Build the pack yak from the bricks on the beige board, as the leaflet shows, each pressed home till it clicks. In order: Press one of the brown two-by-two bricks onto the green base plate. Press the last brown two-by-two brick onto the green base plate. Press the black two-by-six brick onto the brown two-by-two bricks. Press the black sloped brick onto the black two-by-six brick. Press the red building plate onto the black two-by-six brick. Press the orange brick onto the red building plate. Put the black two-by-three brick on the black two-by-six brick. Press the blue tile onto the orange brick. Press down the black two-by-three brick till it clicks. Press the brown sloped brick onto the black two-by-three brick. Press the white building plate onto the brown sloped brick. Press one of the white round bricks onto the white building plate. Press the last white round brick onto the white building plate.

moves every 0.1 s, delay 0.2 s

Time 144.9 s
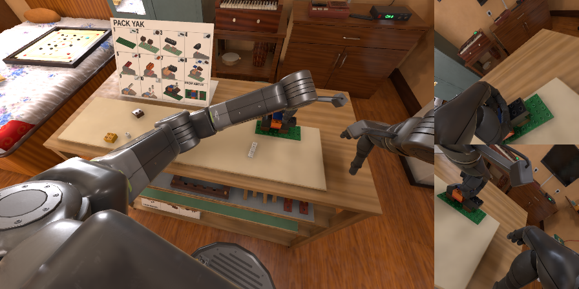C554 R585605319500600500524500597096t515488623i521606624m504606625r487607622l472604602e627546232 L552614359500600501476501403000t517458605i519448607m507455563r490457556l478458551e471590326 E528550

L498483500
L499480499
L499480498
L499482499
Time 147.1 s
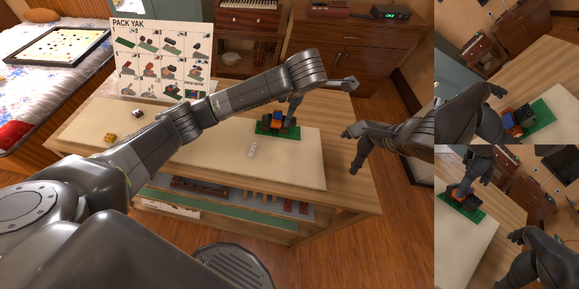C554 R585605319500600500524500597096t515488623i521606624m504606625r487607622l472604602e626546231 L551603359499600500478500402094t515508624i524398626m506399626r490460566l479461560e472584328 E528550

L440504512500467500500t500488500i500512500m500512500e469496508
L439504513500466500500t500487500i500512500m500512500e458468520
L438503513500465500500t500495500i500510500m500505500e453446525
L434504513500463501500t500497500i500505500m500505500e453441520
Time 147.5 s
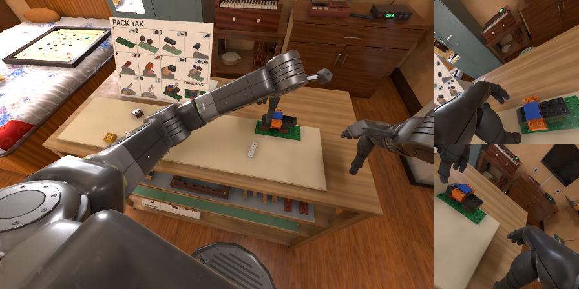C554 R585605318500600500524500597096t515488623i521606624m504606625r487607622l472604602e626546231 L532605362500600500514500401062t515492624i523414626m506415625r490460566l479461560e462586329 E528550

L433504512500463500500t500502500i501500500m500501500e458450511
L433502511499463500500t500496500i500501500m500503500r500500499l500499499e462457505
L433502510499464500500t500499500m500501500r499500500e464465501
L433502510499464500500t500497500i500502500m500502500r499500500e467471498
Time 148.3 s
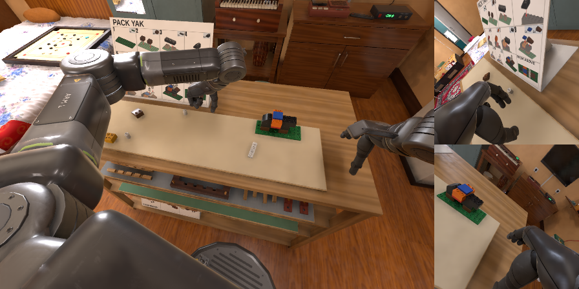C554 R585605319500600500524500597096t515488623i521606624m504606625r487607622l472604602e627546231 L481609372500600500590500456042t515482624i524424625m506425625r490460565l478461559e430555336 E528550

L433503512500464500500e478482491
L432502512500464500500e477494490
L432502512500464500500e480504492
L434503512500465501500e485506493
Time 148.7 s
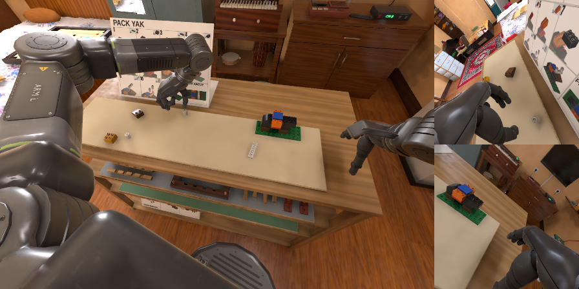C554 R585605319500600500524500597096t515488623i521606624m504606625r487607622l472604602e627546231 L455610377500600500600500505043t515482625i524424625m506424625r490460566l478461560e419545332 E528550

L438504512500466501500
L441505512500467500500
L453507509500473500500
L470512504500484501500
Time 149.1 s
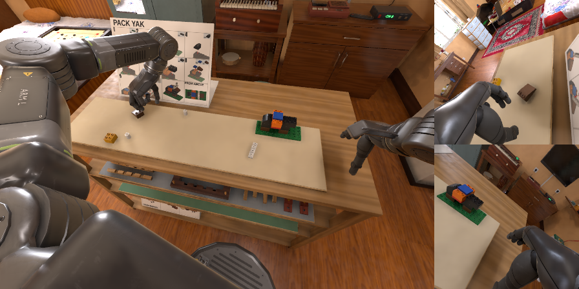C554 R585605319500600500524500597096t515488623i521606624m504606625r487607622l472604602e627546231 L429612382500600500586500551043t515483625i524424625m506424625r490460566l478461560e413547329 E528550

L486511500501493501500
L496506499
hold
L500498499500500500500
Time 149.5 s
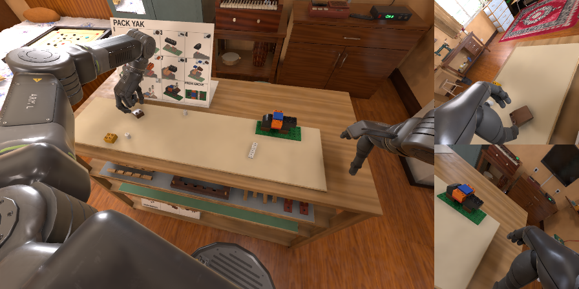C554 R585605319500600500524500597096t515488623i521606624m504606625r487607622l472604602e627546231 L415617384500600499569500572044t515483625i524424625m506424625r490460566l478461560e414551330 E528550

L500498499
hold
hold
hold
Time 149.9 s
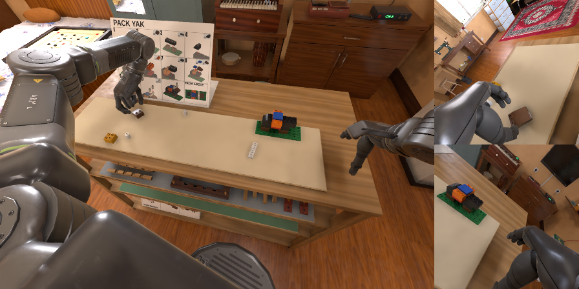C554 R585605319500600500524500597096t515488623i521606624m504606625r487607622l472604602e627546231 L414617384500600500569500572044t515483625i524424625m506424625r490460566l478461560e414551330 E528550

L502498498
hold
hold
hold
L500507499
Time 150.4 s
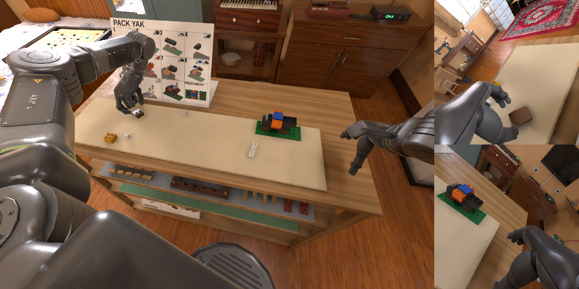C554 R585605319500600500524500597096t515488623i521606624m504606625r487607622l472604602e627546231 L415617384500600500569500572044t515483625i524424625m506424625r490460566l478461560e413551330 E528550

L500516499t500496500i500503500m500503500
L501521499t500491500i500508500m500508500
L501519499t500487500i500512500m500512500
L500511499t500488500i500512500m500512500
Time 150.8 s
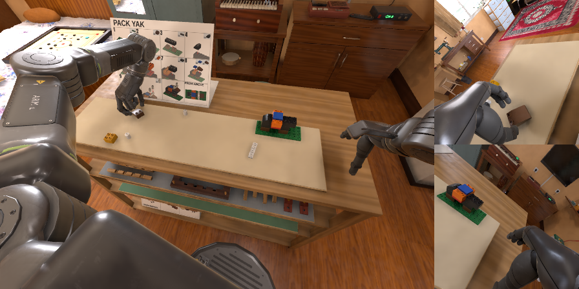C554 R585605319500600500524500597096t515488623i521606624m504606625r487607622l472604602e627546231 L415620384500600500569500572042t515482625i524424625m506425625r490460566l478461560e414552330 E528550

L500503498t500497500i500507500m500503500
Lt501489497i499503499m500504498r500500499l501500498
Lt502478492i498508496m500508495r500500497
Lt503470488i498512495m499512494l501500497
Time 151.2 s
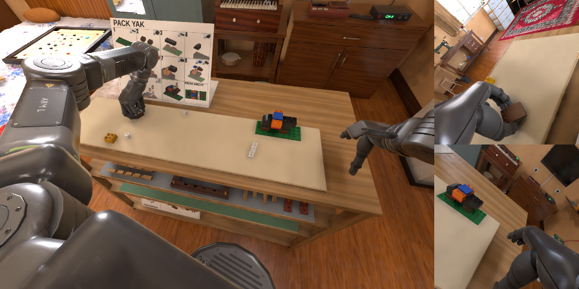C554 R585605319500600500524500597096t515488623i521606624m504606625r487607622l472604602e627546231 L414625384500600500569500572027t515476626i524433626m506433626r490460566l478461560e415555331 E528550

Lt503472490r500500497
Lt503472490i498514496m499514495r500500497l501500497
L500493498r500500497
L501483499r500500497l500500498
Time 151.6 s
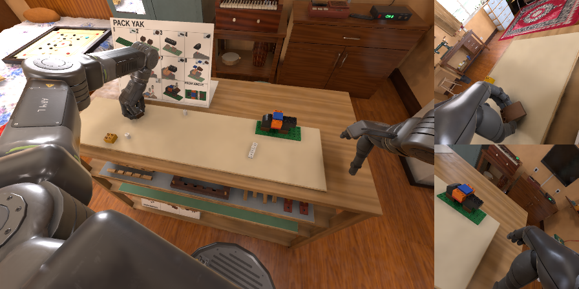C554 R585606319500600500524500597096t515488623i521606624m504606625r487607622l472604602e627546231 L415626384500600500569500572026t515473624i524432625m506432625r490460563l479461557e415555330 E528550

L502474499r500500497l500500498e497487500
L501473499
L500479498t502472490r500499497l500499498
hold
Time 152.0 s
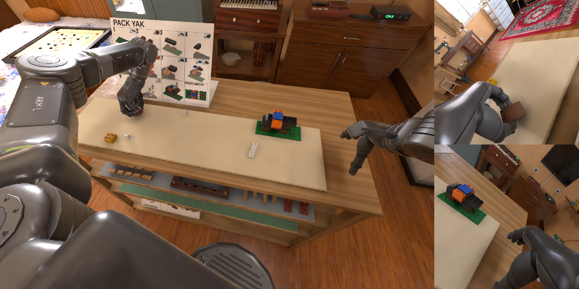C554 R585605319500600500524500597096t515488623i521606624m504606625r487607622l472604602e627546231 L415621384500600500569500572026t515473624i523432625m506433625r490460560l479460554e414552330 E528550

L500496499
Lr500499499l500499499
hold
L503498498500501500500
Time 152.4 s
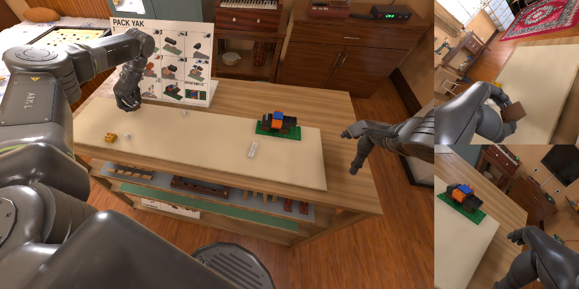C554 R585605319500600500524500597096t515488623i521606624m504606625r487607622l472604602e627546231 L415615384500600500569500572026t515473624i523432625m506433625r490459557l478459552e413550329 E528550

L514496496500507500500r499499499l500499499
L529494494500516500500
L547493490500525500500
L560493487500531500500e507490503
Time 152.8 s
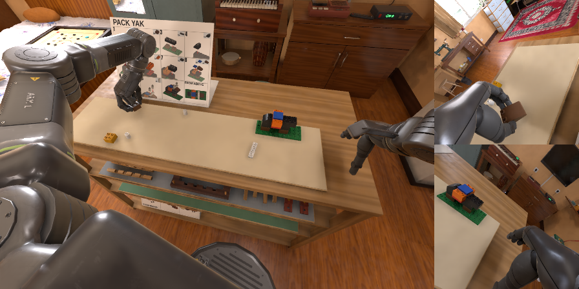C554 R585605319500600500524500597096t515488623i521606624m504606625r487607622l472604602e627546231 L417615384500600499571500570026t515473624i523432625m506433625r490458556l478458551e413549329 E528550

L567492486500534500500
L567492486500535500500
L567491486500535500500
L568490485500536500500
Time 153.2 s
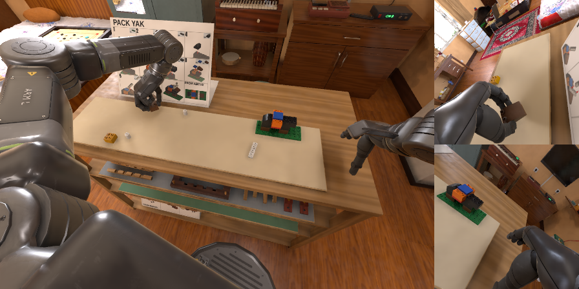C554 R585605319500600500524500597096t515488623i521606624m504606625r487607622l472604602e627546231 L438613380500600500593500537026t515473624i523432625m506433625r489458556l478458551e415546330 E528550

L568490485500535500500e530490510
L568491486500535500500e532489509
L566491487500535500500e534489508
L566491487500536499500
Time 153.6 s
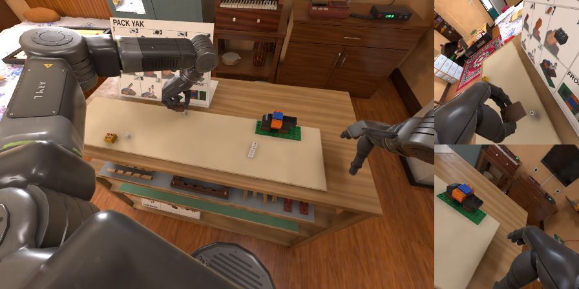C554 R585605319500600500524500597096t515488623i521606624m504606625r487607622l472604602e627546231 L465610375499600500599501489026t515473624i523432625m506433625r489458556l478458551e425544334 E528550

L567490487500536500500
L568490487500535500500
L569491486500535499500e540490502
L567492487500535499500
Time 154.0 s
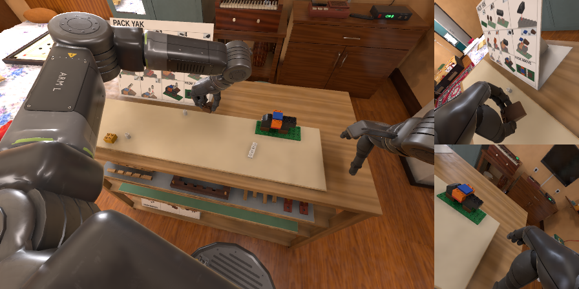C554 R585605319500600500524500597096t515488623i521606624m504606625r487607622l472604602e627546231 L491607370499600500583501444026t515473624i523432625m506433625r489458556l478458551e439540337 E528550

L566491487500536499500
L565492487500536499500
L564492487500535499500e533495496
L563492487501535499500
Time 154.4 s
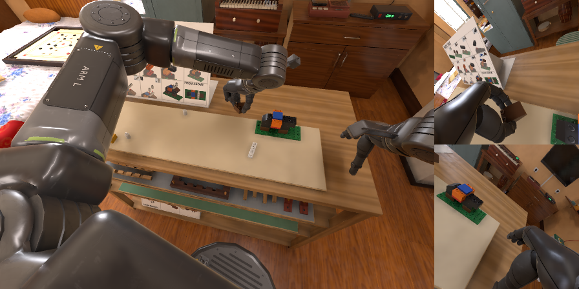C554 R585605319500600500524500597096t515488623i521606624m504606625r487607622l472604602e626546231 L518604365499600500546501411026t515473624i523432625m506433625r489458556l478458551e453537338 E528550

L562491488501534499500
L557494490500530499500
L546500492500524499500
L531509494500516499500
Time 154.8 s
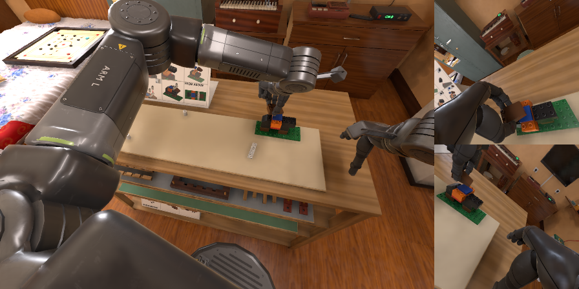C554 R585606319500600500524500597096t515488623i521606624m504606625r487607622l472604602e626546231 L544601360499600501500501400026t515473624i523432625m506433625r489458556l478458551e466536336 E528550

L515516496500509499500e509509499
L504518498e505508500
L498513500
hold
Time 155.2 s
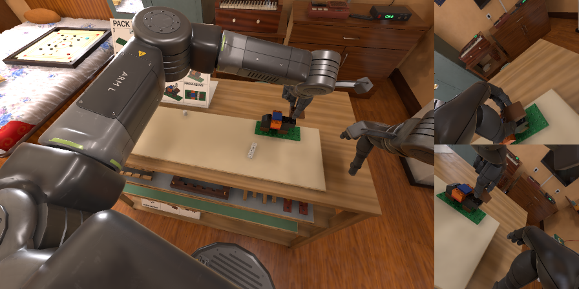C554 R585606319500600500524500597096t515488623i521606624m504606625r487607622l472604602e626546231 L558604357499600501475501403026t515473624i523432625m506433625r489458556l478458551e474539335 E528550

L498500500
hold
hold
hold
hold
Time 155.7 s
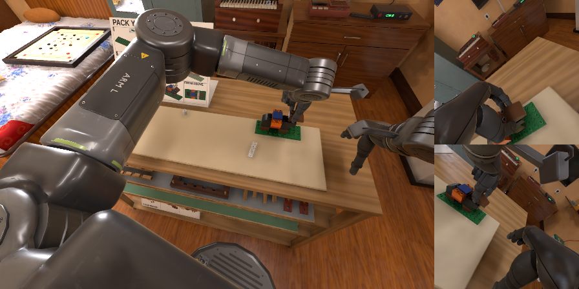C554 R585605318500600500524500597096t515488623i521606624m504606625r487607622l472604602e626546231 L558607357500600501474501403026t515473624i523432625m506433625r489458556l478458551e474540335 E528550

L497499501
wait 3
L499500499
L498501499
L498503499
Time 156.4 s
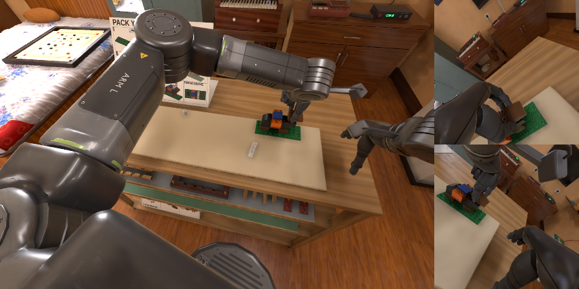C554 R585605318500600500524500597096t515488623i521606624m504606625r487607622l472604602e626546231 L558607357500600501474501403026t515473624i523432625m506433625r489458556l478458551e473540335 E528550

L498504500
L498505500
L498504500
L498504500
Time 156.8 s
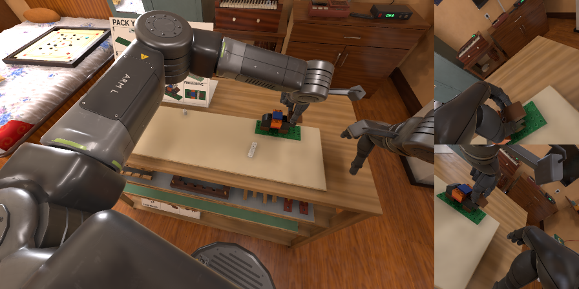C554 R585605318500600500524500597096t515488623i521606624m504606625r487607622l472604602e626546231 L558608357500600501474501403026t515473624i523432625m506433625r489458556l478458551e473541335 E528550

L498504500500500500500
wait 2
L499506500
L499508500
L499510500
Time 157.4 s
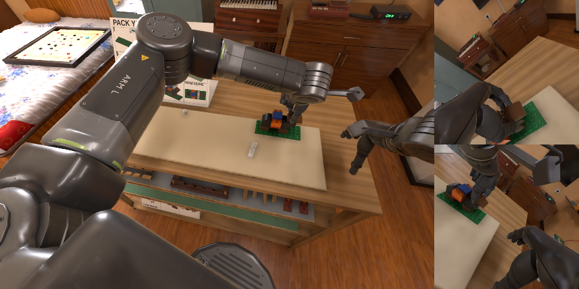C554 R585605319500600500524500597096t515488623i521606624m504606625r487607622l472604602e626546232 L558609358500600501474501403025t515473624i523433625m506433625r489458556l478458551e473542335 E528550

L499509499
L499509499
hold
hold
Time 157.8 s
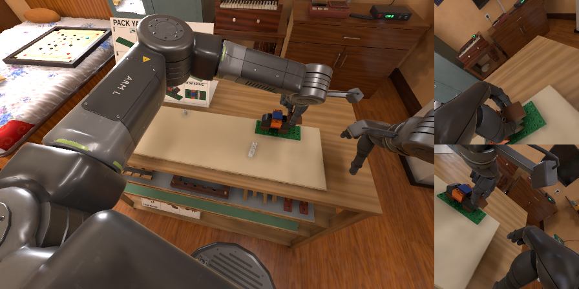C554 R585605319500600500524500597096t515488623i521606624m504606625r487607622l472604602e627546232 L558610358501600502475502403025t515473624i523433625m506433625r489458556l478458551e474542335 E528550

L498505500t501485496i500507498m500507498
L498501500t501500500i500501500m500501500
L498499500t500501500i500499500m500499500
L498498499t500501500i500498500m500498500
Lt500501500i500497500m500497500
L499497499t500502500i500497500m500497500
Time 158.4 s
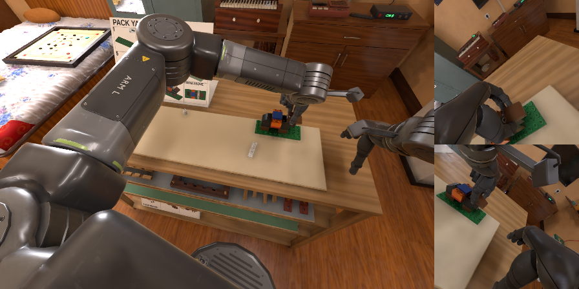C554 R585605319500600500524500597096t515488623i521606624m504606625r487607622l472604602e626546231 L558609358500600501474501403029t515476624i523432625m506432625r489458556l478458551e473542335 E528550

L499490499t500506500i500494500m500495500r500500503l501502502
L499483499t500505500i500496500r500501504l500501502
L499480499t500503500r500502507l500501504e498489499
L499482499499500500500l500501503e500487498
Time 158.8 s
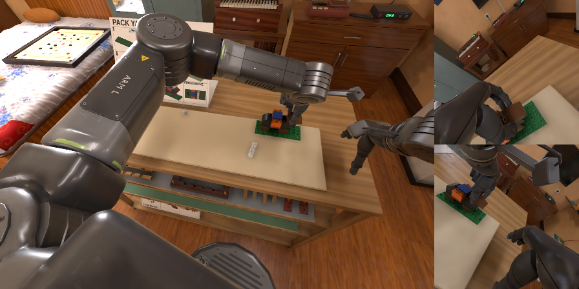C554 R585605318500600500524500597096t515488623i521606624m504606625r487607622l472604602e626546231 L558608357500600501474501403035t515478624i523428625m506428625r489458556l478458551e473542335 E528550

L499488500r500500504l501503504e499493499
Lr500500502l501502503
Lr500500502l501500504
Lr500500502l501500502
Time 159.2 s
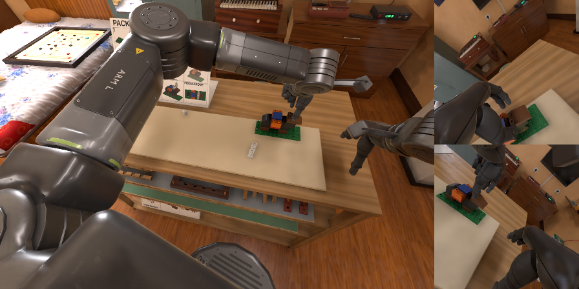C554 R585605319500600500524500597096t515488623i521606624m504606625r487607622l472604602e626546231 L558602357500600500474500403041t515482624i523426625m506426625r490460563l478460556e473538335 E528550

hold
Lt500501500i500498501
Lt500507501i499490502m500508497
Lt500518501i496480501m499522480
Lt500526500i493475499m500529461
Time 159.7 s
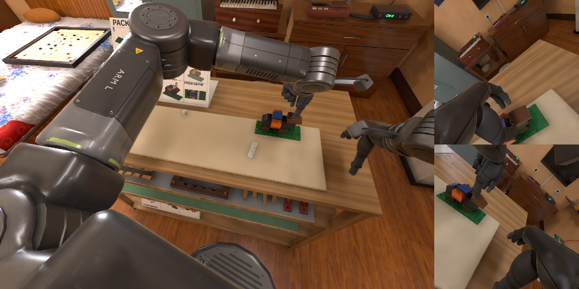C554 R585605319500600500524500597096t515488623i521606624m504606625r487607622l472604602e626546231 L558602357500600500474500403041t515482624i523425625m506426625r490460566l479461559e473538335 E528550

Lt501523498i494479497m501521456
Li495489497m501508472
hold
Lt500502499m500500496
